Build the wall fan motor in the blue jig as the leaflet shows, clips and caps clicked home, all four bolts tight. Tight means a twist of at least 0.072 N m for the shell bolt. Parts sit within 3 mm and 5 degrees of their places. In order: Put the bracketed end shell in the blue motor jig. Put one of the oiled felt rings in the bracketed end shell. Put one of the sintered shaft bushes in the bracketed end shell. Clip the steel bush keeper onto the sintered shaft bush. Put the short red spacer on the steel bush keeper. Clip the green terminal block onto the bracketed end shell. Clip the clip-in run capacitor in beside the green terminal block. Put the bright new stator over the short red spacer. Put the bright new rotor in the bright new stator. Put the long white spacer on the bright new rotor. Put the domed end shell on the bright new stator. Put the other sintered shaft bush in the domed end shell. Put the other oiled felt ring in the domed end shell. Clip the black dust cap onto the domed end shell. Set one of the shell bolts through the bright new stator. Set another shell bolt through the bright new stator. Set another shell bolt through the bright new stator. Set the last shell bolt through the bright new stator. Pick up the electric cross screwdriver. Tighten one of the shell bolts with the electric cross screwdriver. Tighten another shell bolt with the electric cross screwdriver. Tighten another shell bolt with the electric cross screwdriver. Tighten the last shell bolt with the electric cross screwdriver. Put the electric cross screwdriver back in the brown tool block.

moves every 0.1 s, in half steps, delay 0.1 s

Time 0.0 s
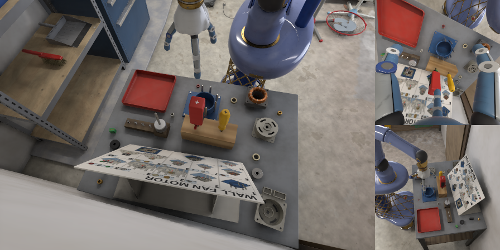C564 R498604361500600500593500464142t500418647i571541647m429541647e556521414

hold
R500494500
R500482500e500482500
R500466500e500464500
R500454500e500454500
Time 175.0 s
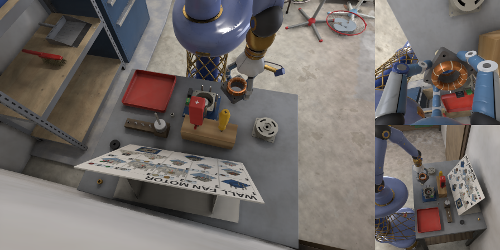C564 R541642360498600501412499453067t500480644i547524646m454523646e531510401

R463488490498538503500i451488483m549489483
R461490491498538503500t500509496
R461490491498536503500i450488483m550489483
R461490491498536503500
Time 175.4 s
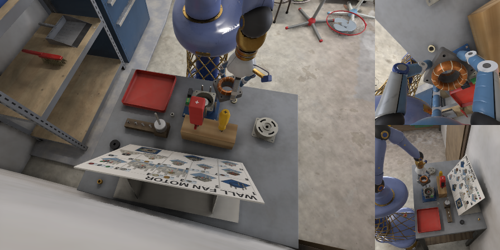C564 R533640358497600501402497479067t500480644i547524646m454523646e530509402

R459490490498538503500t500508497
R454492489498538503500i450489483m550490483
R451496487498536503500
R445502485499534504500
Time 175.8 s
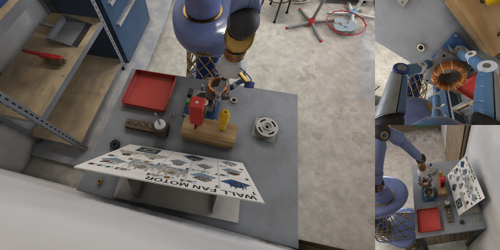C564 R524639356496600500400496507067t500479644i547524646m454523646e528509401

R445508485499530504500t500507497
R459516490499518504500
R477520495
R491514499
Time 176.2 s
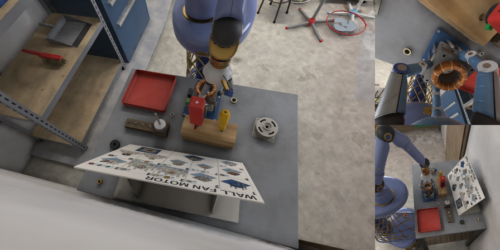C564 R514643353494600501403494524067t500479644i547524646m454524646e526511397

hold
R499496502
hold
hold
R500510500
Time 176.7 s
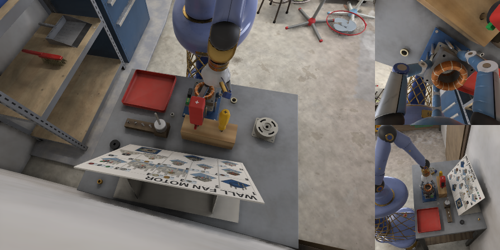C564 R514644353494600501403494524067t500479644i547524646m454524646e526512395

R500526500502500501500m550490482
R500532500
R500526500500500500500
R503518502
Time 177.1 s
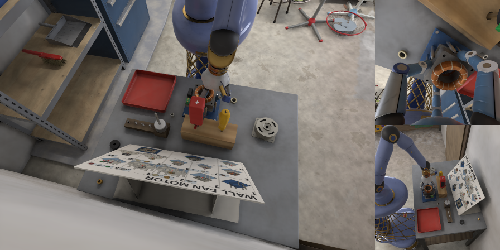C564 R514649353494600502403493524067t500479644i547524646m454524646e527515390

R506510502
R506502499t500506498
hold
R503498499
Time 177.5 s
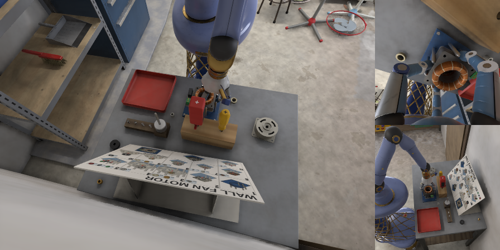C564 R514653353494600501403494524067t500480644i547525646m454525646e527517388

hold
R503496499
hold
hold
R503498499500500500500t500502499i472492495m528492495
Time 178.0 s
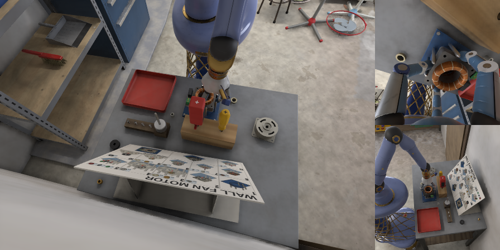C564 R514653353494600501403494524067t500481644i547525646m454525646e527517388

Rt500499500i500500501m500500501
Ri501500500m499500500
Rt500498500i501501500m499501500
R502500501t500497500i501501500
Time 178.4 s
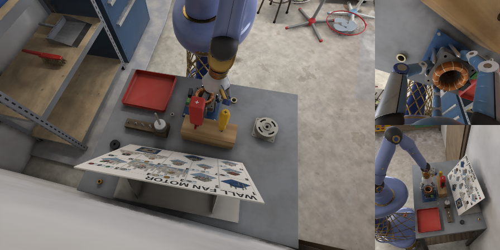C564 R515653353494600501403494524072t500480644i549526647m451526647e527517388

Rt500497500i501501500m499501500
Rt500486502i506504500m494504500
Rt500474502i512508500m488508500
Rt500467502i514509500m486509500
